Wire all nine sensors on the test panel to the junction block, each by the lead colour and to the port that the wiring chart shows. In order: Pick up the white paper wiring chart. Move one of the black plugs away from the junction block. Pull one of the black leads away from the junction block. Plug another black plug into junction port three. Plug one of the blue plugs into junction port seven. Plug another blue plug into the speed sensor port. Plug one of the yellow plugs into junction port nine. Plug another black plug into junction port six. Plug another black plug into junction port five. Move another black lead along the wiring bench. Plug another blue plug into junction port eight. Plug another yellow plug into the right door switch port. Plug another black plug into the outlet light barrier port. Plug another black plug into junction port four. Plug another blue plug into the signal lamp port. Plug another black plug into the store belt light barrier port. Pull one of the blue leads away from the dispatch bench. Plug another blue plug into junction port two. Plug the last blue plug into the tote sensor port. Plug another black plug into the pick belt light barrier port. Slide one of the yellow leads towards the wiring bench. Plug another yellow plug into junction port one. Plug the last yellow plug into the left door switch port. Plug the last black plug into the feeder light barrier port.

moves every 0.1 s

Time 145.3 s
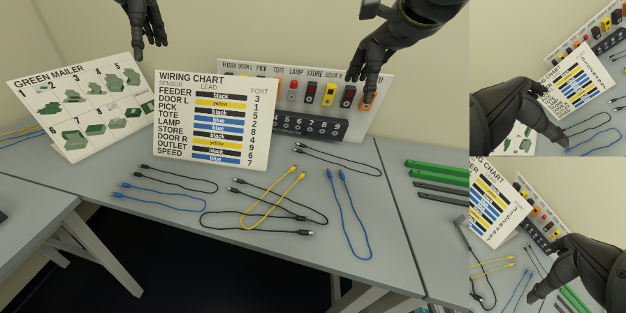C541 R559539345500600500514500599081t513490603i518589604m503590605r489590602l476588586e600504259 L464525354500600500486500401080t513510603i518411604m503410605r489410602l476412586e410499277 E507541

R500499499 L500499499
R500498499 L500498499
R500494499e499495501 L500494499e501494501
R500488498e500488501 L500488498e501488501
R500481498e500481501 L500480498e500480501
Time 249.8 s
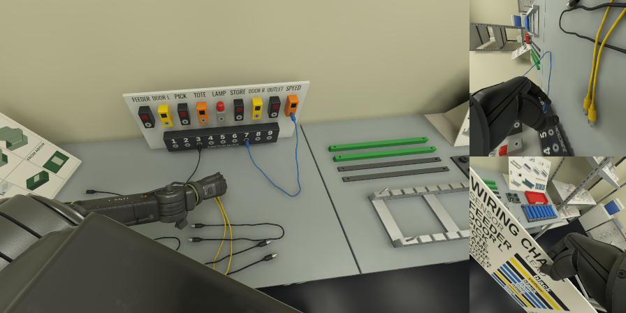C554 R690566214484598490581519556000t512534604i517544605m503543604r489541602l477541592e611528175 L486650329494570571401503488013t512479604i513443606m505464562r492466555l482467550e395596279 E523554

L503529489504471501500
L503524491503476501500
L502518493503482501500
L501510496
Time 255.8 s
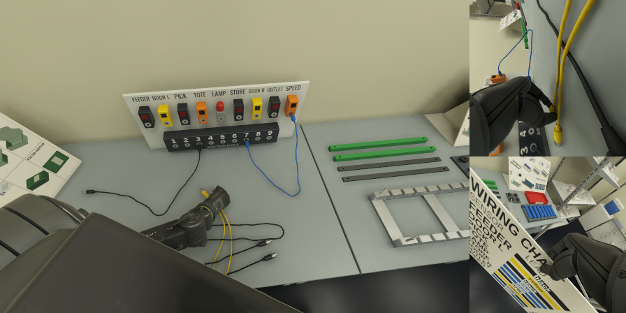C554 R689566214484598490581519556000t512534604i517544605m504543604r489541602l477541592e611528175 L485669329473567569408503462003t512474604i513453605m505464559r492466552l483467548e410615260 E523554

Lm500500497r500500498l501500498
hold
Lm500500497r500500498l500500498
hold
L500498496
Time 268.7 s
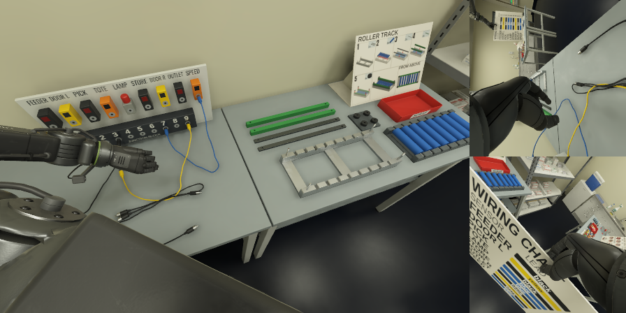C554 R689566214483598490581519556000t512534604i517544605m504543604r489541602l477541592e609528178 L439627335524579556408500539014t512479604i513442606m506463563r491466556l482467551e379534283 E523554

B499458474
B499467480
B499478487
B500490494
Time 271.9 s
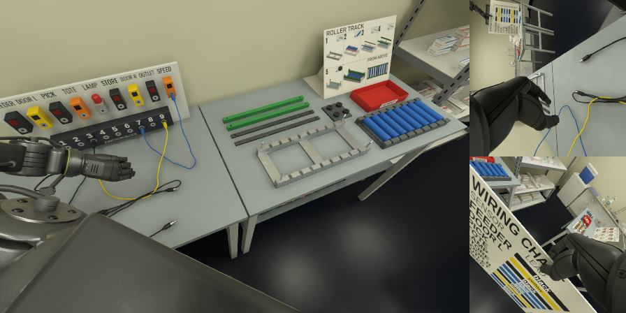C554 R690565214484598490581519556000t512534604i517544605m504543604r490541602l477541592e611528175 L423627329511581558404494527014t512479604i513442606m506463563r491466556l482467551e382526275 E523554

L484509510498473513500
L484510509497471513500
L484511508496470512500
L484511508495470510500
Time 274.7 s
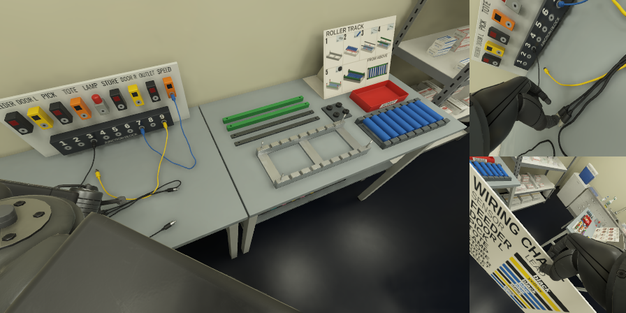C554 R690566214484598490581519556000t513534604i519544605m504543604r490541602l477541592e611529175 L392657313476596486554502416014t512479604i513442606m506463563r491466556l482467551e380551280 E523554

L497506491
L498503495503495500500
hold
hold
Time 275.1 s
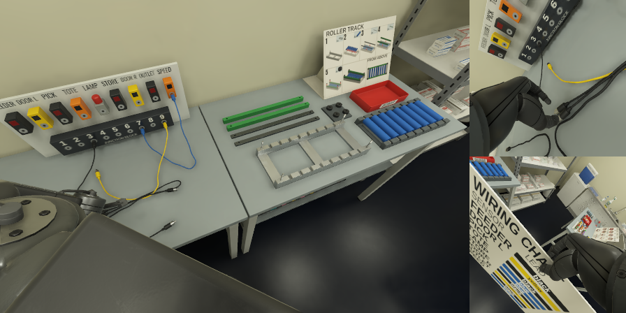C554 R690566214484598490581519556000t513534604i519544605m504543604r490541602l477541592e611529175 L392658312477597489560505420014t512479604i513442606m506463563r491466556l482467551e381552283 E523554

L499500500
hold
L500503498
L501509494499501500500
L502514491499502500500
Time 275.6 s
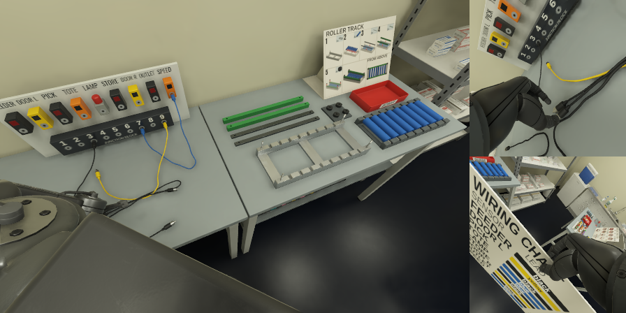C554 R690566214484598490581519556000t513534604i519544605m504543604r490541602l477541592e611529175 L392659311477597488559504420014t512479604i513442606m506463563r491466556l482467551e381553284 E523554

L501516491
L501515494
L500514496
L500511498
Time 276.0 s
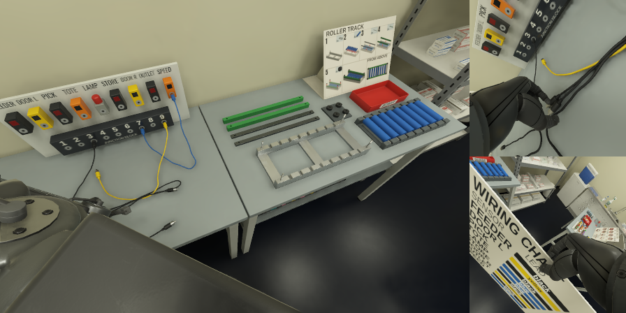C554 R690566214484598490581519556000t513534604i519544605m504543604r490541602l477541592e611529175 L393665309477596488558504419014t512479604i513442606m506463563r491466556l482467551e383556288 E523554

L499507499
L498503501
L496502503
L495502505
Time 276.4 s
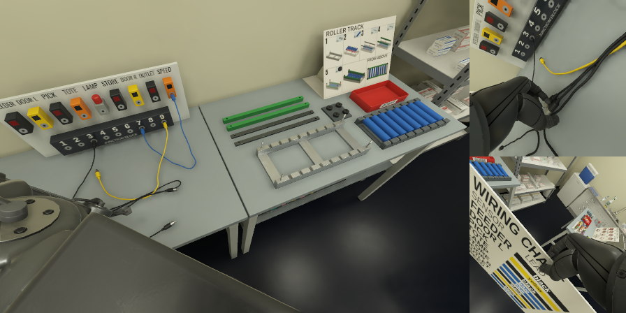C554 R690566214484598490581519556000t513534604i519544605m504543604r490541602l477541592e611529175 L392666309477596488558504419014t512479604i513442605m506463563r491466556l482467551e383557289 E523554

L495503506
L495503506
L495503507
L495503505
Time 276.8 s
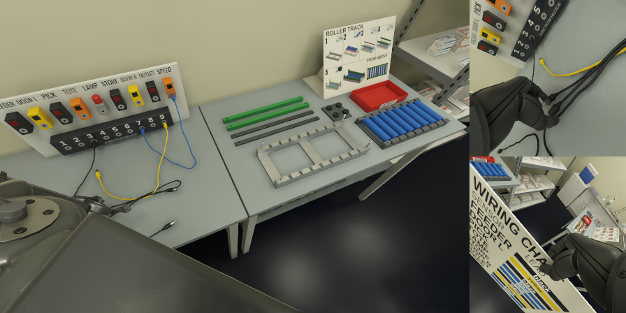C554 R690566214484598490581519556000t513534604i519544605m504543604r490541602l477541592e611529175 L391667311477596488558504419014t512479604i513442605m506463563r491466556l482467551e384558290 E523554

L498503502
L500504499
L501505498
L501504498
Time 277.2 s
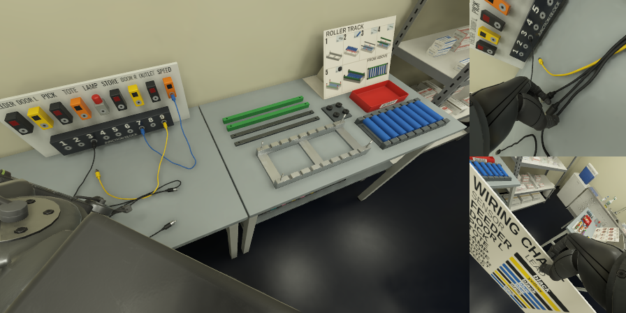C554 R690566214484598490581519556000t513534604i519544605m504543604r490541602l477541592e611529175 L391668311477596488558504419014t512479604i513442605m506463563r491466556l482467551e384559291 E523554

hold
Rt500528484i497480489m500494497
hold
hold
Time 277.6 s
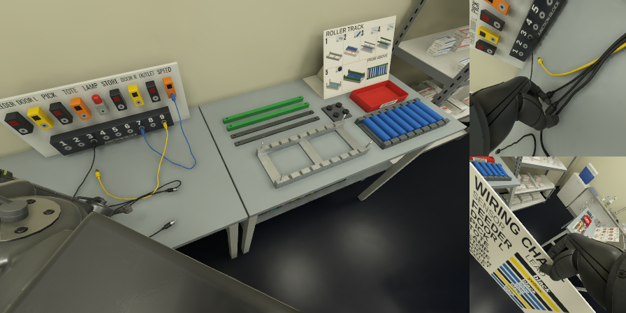C554 R690566214484598490581519556000t513534604i518544605m504543604r490540602l477541592e611529175 L391668311477596488558504419013t512479604i513442605m506463563r491466556l482467551e384559291 E523554

L499500500
Ri498479488m500495497
hold
Lt500497500i500503500
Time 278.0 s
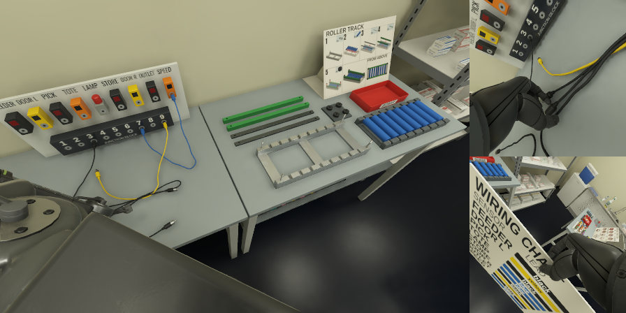C554 R690566214484598490581519556000t513534604i517544605m503543604r490540602l477541592e611529175 L392668311477596488558504419013t512479604i513442605m506463563r491466556l482467551e384559291 E523554

Lt500495500i500505500
Li500506500
Lt500496500i500506500
Lt500496500i500506500
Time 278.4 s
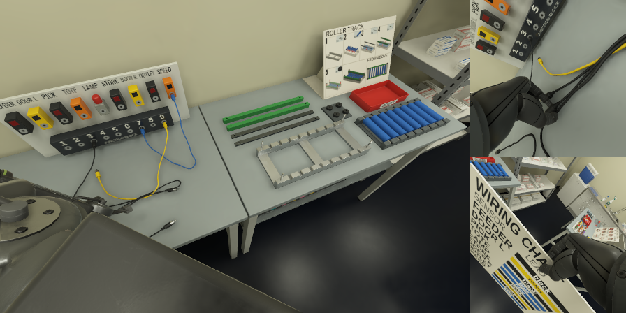C554 R690566214484598490581519556000t513534604i517544605m503543604r490540602l477541592e611529175 L391668311477596488558504419005t512474605i513448606m506463563r491466556l482467551e384559291 E523554

Lt500496500i501506500
Lt500495500i500501500
Lt500495499i501506498l500500499
Lt501489497i502513496m500500498r500500498l500499498
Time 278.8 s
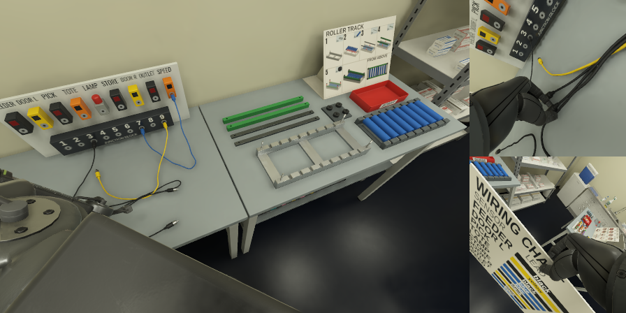C554 R690566214484598490581519556000t513534604i517544605m503543604r490540602l477541592e611529175 L391668311477596488558504419003t512472605i513450606m506463563r491466556l482467550e384559291 E523554

L499500500t502485495i503518494m500500497l501500498
Lt502484495r500500497l501499498
Lm500500497l501500498
Li503517494m500500497r500500498
Lr500500498l500500498
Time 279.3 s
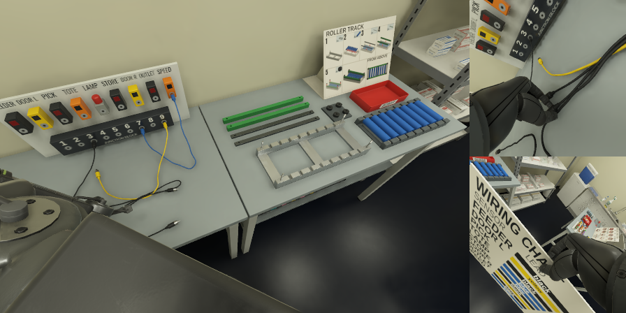C554 R690566214484598490581519556000t513534604i517544605m503543604r490540602l477541592e611529175 L392668311477596488558504419002t512472605i513452606m506463558r492466552l482467547e384559291 E523554

Lm500500497r500500498
hold
Lt502483494i503517493m500500498r500500498l500499498
L499495499m500500498r500500498
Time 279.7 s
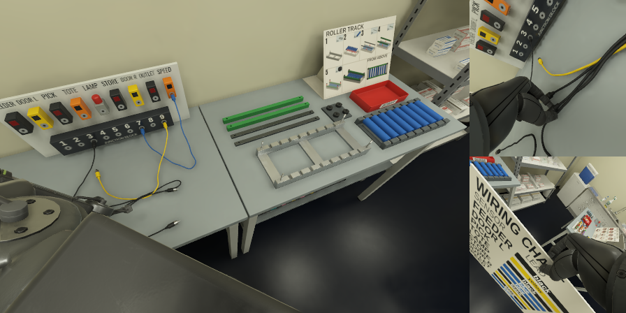C554 R690566214484598490581519556000t513534604i517544605m503543604r490540602l477541592e611529175 L392668311477596488558504419002t512472605i514452606m506463555r492466550l482466545e384559291 E523554

L499485499
L499475499
Rt499529484i498479488r500496497 L499471499m500499498r500499499l500499499
L499476499500501500500
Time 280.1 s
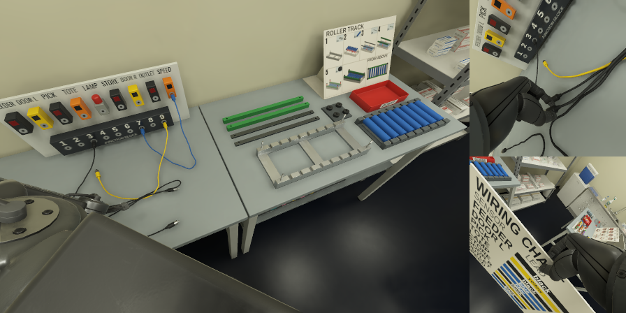C554 R690566214484598490581519556000t513534604i518544605m503543604r490540602l477541592e611529175 L392661311477596488558504419001t511472605i518452606m506463554r492466549l482465544e382554285 E523554

L499485500
hold
Lr500499499
hold
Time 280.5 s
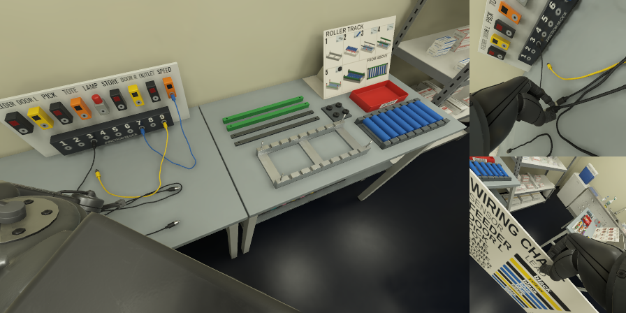C554 R690566214484598490581519556000t512534604i518544605m503543604r489541602l477541592e611529175 L392657311476596488558504418001t510471605i518452606m506462552r492465548l482465543e380551283 E523554

hold
L499507499
Rt500529484r501496498 L499514499
L499521499
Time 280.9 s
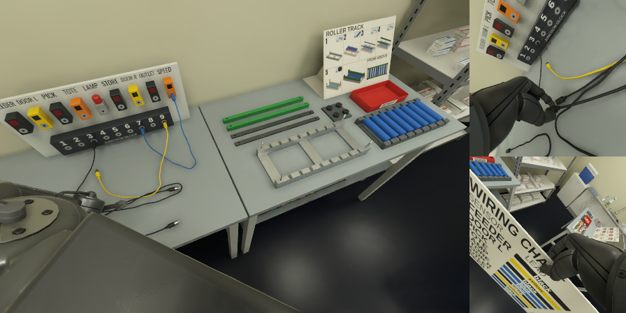C554 R690566214484598490581519556000t512534604i518544605m503543604r489541602l477541592e611529175 L392659311476596488558504418001t510471605i518452606m506462552r492465547l482465543e381552284 E523554

L499523500
L499523500
L500520500t503488497i498514495
L500513500t501496499i499504499
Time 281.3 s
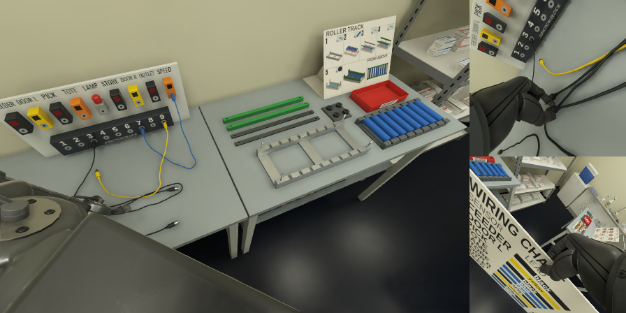C554 R690566214484598490581519556000t512534604i518544605m503543604r489541602l477541592e611529175 L392666311476596488558504418001t510471605i518452606m506462552r492465547l482465543e384558290 E523554

Lt500501500i501500500
Li502499500
Lt500501500i501498500
Lt500501500i501497500
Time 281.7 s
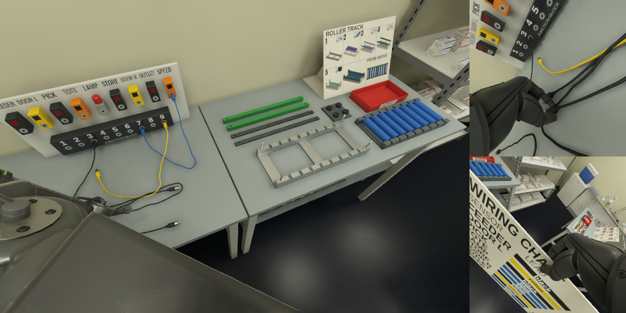C554 R690566214484598490581519556000t512534604i518544605m503543604r489541602l477541592e611529176 L391668311476596488558504419005t510474605i517451607m506462552r492465547l482465543e384559291 E523554

Lt501505499i501493499m500500502r500500501l500501501
Lt502505499i499491499m500501505r500502503
Lt502503499i497491499r500501505l500501502
Lt502499500i495493499m500500505r500501503l501501505
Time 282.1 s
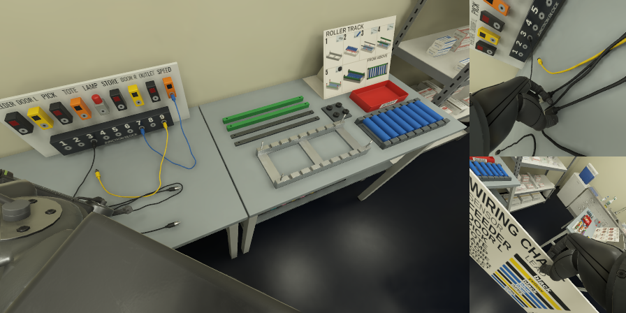C554 R690566214484598490581519556000t512534604i518544605m503543604r489541602l477541592e611529175 L392668311476596488558504419013t511479604i516444605m506463556r492466550l481466544e384559291 E523554

Li496499500m500500505r500500502
L499501500i498502500r500500502
L499502500t502498500i500504500m500501503l500501502
Lt502498500i500503500r500500502l500500501
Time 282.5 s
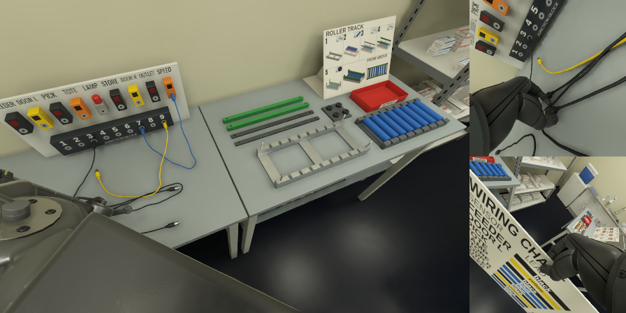C554 R690566214484598490581519556000t512534604i518544605m503543604r489541602l477541592e611529175 L392668311476596488558504418012t511478604i513443605m506463561r492466553l482467549e384559291 E523554

Lt502497500i500501500r500500502l500500501
Lt501495500i500503500r500500502
hold
Lt501495500i500504500
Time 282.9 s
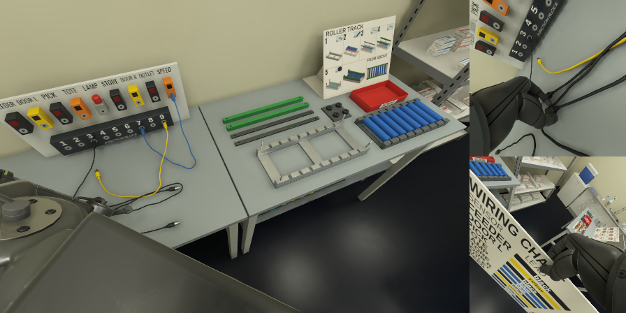C554 R690566214484598490581519556000t512534604i518544605m503543604r489541602l477541592e611529175 L392668311476596488558504418007t511475605i513446605m506464562r492466555l482467550e384559291 E523554

Lt501494500i500503501
Lt502494500i501504501
Lt502494500i501505500
Lt502495499
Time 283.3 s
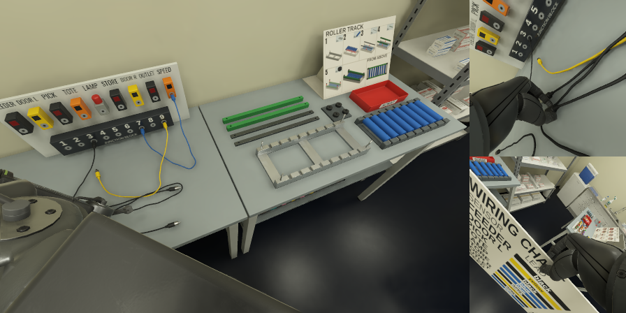C554 R690566214484598490581519556000t512534604i518544605m503543604r489541602l477541592e611529175 L392668311476596488558504418003t511473605i513449606m506464562r492466555l482467550e384559291 E523554

Lt502489497i501510497m499500499r500500499l500500499
Lt503483495i502515495m500500497r500500497l500500498
L498502500t503482494i502517494
Li503516494m500500497l501500498
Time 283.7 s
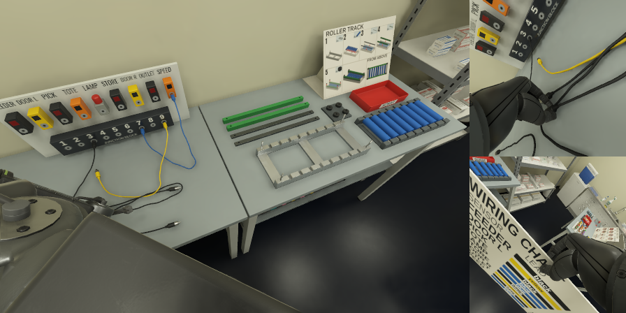C554 R690566214484598490581519556000t512534604i518544605m503543604r489541602l477541592e611529175 L392668311476596488558504418001t510471605i513450606m506464560r492466553l482467548e384559291 E523554

L498501500m500500497r500500498l501499498
L498495500r500500498
L498488500m500500497r500500498l500500498
L499481500t503485495i502514495r500500498l500500498
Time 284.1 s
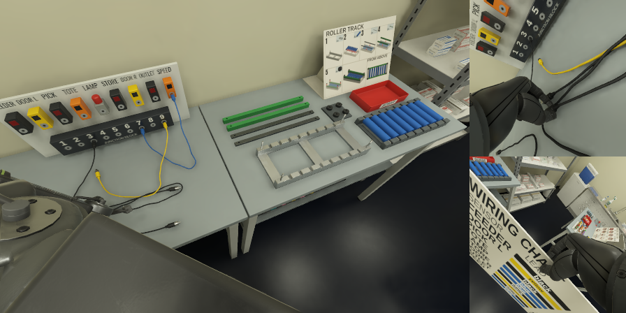C554 R690566214484598490581519556000t512534604i518544605m503543604r489541602l477541592e611529175 L392667311476596488558504418001t511471605i514450606m506464557r492466551l483466546e384558290 E523554

L499476499t503490497i501510497m500500497r500500498
L499476499t502491497i500509497m500499498l500500498
L499480499m500499499r499499499l500499499
L499487500i501509497m500499501
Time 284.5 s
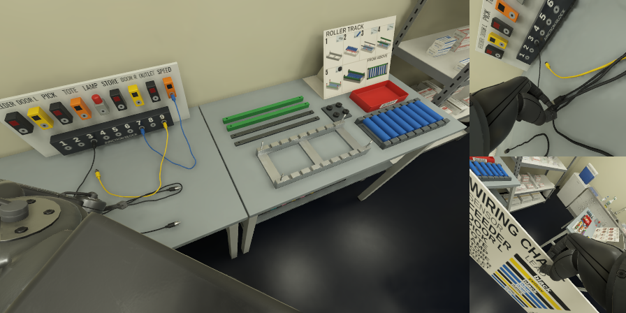C554 R690566214484598490581519556000t512534604i518544605m503543604r489541602l477541592e611529175 L392660311476596488558504419002t512471605i513450606m506463554r492466549l482466544e381552284 E523554

hold
Lm500500501l500500501
hold
hold
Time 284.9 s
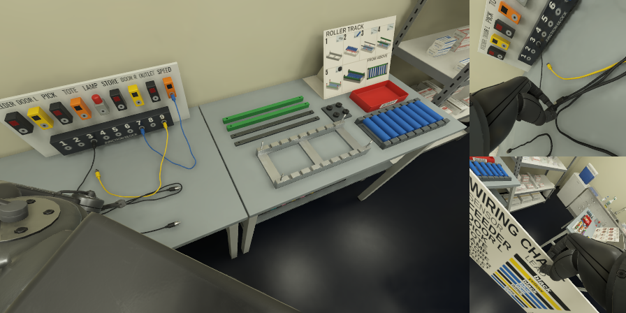C554 R690566214484598490581519556000t512534604i518544605m503543604r489541602l477541592e611529175 L392658311476596488558504418002t512471605i513449606m506463555r491465549l482465544e381551283 E523554

hold
L497497510500504500500
L496494522500508500500
L493490539499514500500
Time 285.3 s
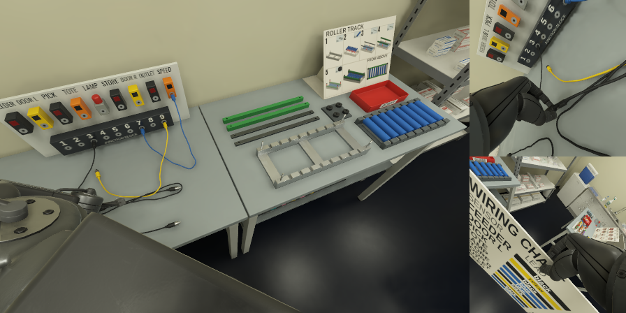C554 R690566214484598490581519556000t512534604i518544605m503543604r489541602l477541592e611529175 L391657313476596489556504417002t512471605i513449606m506463555r491465549l482465545e380550282 E523554

Ri498478487r501497499 L492489551499519500500
L490490559499522499500i502510497
L490493562499524499500t501489497i502512496r500499500
L489498564499524500500t501488497i502513496m500500499r500499499l500500499
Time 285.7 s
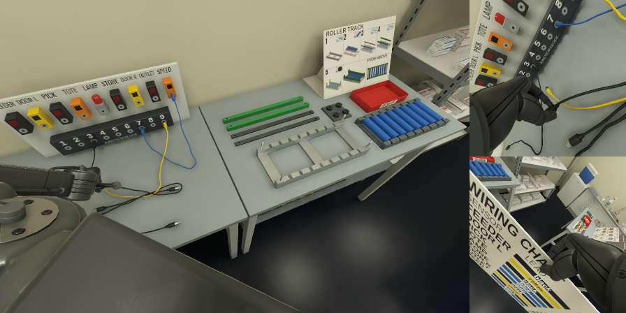C554 R690566214484598490581519556000t512534604i517543605m503543604r489542602l477541592e611529175 L389654333474596493534502406002t512471605i514450606m506463555r491465549l482465545e380549282 E523554

L490503564499524500500t501486496i502514495m500500498
L490508564500524500500t501485495i502515494r500499498
L490512563500524500500t501483494i502517494l500500499
L491517558500522500500i502516494
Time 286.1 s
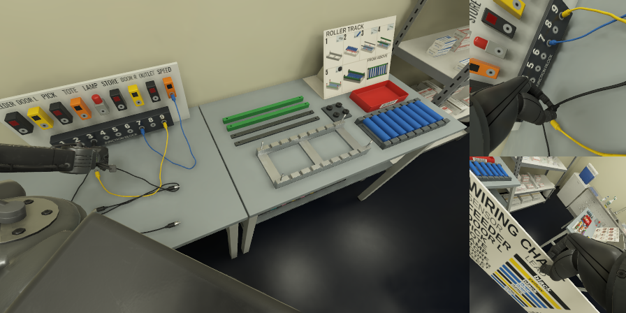C554 R690566214484598490581519556000t512534604i517544605m503543604r489541602l477541592e611529175 L386656355473596499506500400002t511471605i513450606m506463553r491464547l481465544e383554289 E523554

L492520551500519500500
L494522536500514500500
L496522523500509501500
L498522510
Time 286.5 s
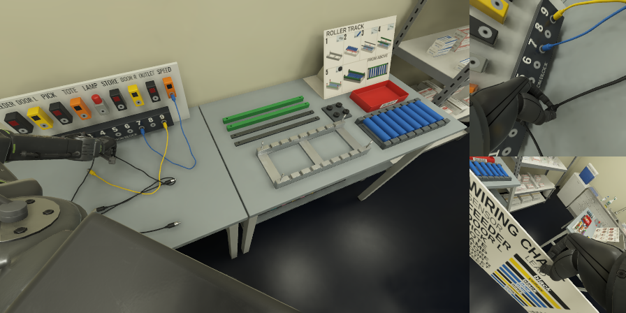C554 R690566214484598490581519556000t512534604i517544605m503543604r489541602l477541592e611529175 L384663369473596503487500401001t510470605i513450606m506463553r491464547l481465543e389562298 E523554

L499520503
L499514500
Lt502488496i502513495
Lt502492498i502509497
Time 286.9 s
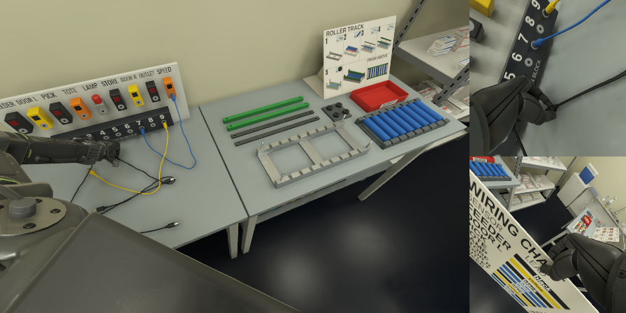C554 R690566214484598490581519556000t512534604i517544605m503543604r489541602l477541592e611529175 L383668370473596503486500401001t510470605i513450606m506463553r491464547l481465543e391567300 E523554

Lm500500501r500501501l501500501
Lt501491497
L499501499t501490497m500500502r500501502
Ri498478487r501495498
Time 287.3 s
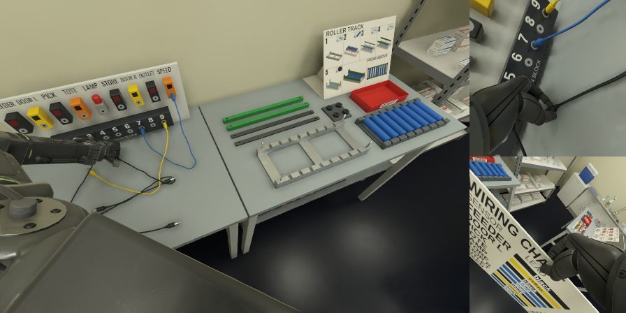C554 R690566214484598490581519556000t512534604i517544605m503543604r489541602l477541592e611529175 L383668370472596504486500401002t511471605i514450606m506463554r491465548l482465544e391567300 E523554

hold
Li501510497
Li501509497
L500501499500500501500
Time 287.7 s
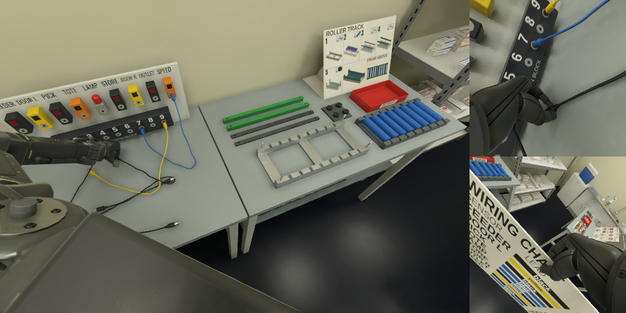C554 R690566214484598490581519556000t512533604i518543605m503543604r489541602l477541592e611529175 L383668370472596504486500401002t511471605i514450606m506463555r491465549l482465544e391567300 E523554

L500501499501500505500t501491498i501508498l500500501
L501502499502500510500t501492498m500500501
L501502499502500516500i501507498r500500501l500501501
L502503499502500520500t501493498
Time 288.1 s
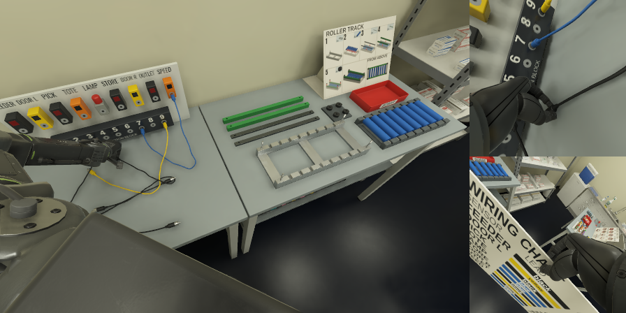C554 R690566214484598490581519556000t512533604i518543605m503543604r489541602l477541592e611529175 L384668370463593506486500401002t511471605i513450606m506463556r491465549l482466545e392568301 E523554

L502503499503500523500m500500501r500500501l501501501
L502503499503500524500m500501502r500500501
L502503499503501524500i501506498r500500501
L502504500503500524500r500500501l500500501
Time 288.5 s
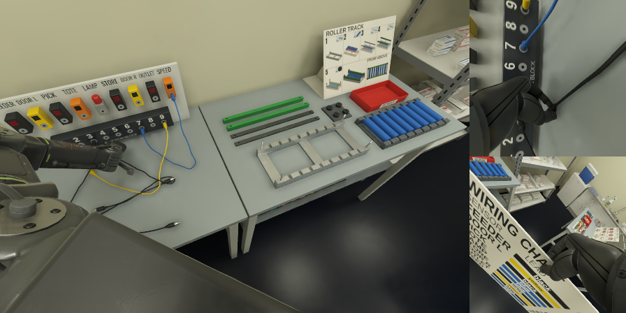C554 R690566214484598490581519556000t512533604i518543605m503543604r489541602l477541592e611529175 L384669370440579509486500401002t511471605i513450606m506464558r492465551l482467546e394571303 E523554

L501504499503500524500
L501503499503500521500
L501503499502500517500m500500501r500500501
L501502499501500511500
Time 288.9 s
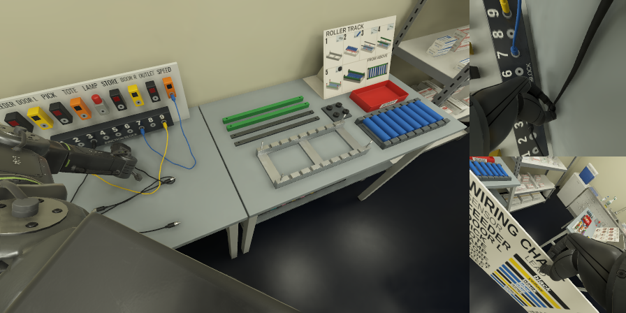C554 R690566214484598490581519556000t512533604i518543605m503543604r489541602l477541592e611529175 L384669370424564511486500401002t510471605i514450606m506464558r492465551l482466547e399577306 E523554

hold
Lt503494499
hold
hold
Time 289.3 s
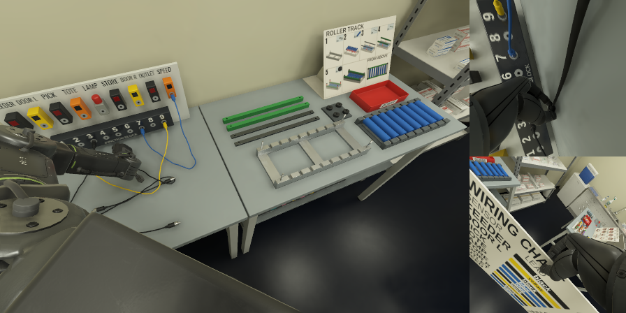C554 R690566214484598490581519556000t512533604i518543605m503543604r489541602l477541592e611529175 L384669370419558512486500401002t510471605i514449606m506464559r492465552l482467547e400578306 E523554

L499500500t503491497i501508498
Lt503490497m500500499r500500499
Lt503489497i501509497m500500498r500500498l500500499
L499499500t502490497l500499498
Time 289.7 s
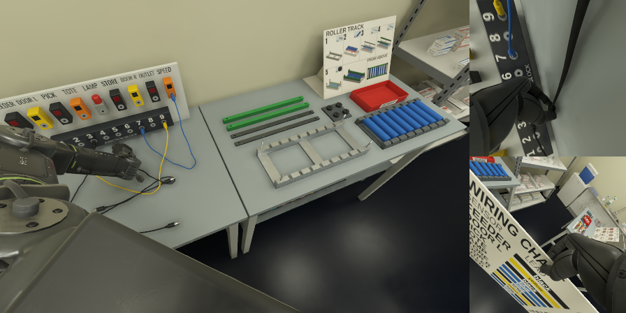C554 R690566214484598490581519556000t512533604i518543605m503543604r489541602l477541592e611529175 L384669370419558512486500401002t511471605i514450606m506464558r492465552l482467547e400578307 E523554

Rr502494497 L498491500m500500498r500500498
L498481499i501508498m500499498
L498473499
L499473499
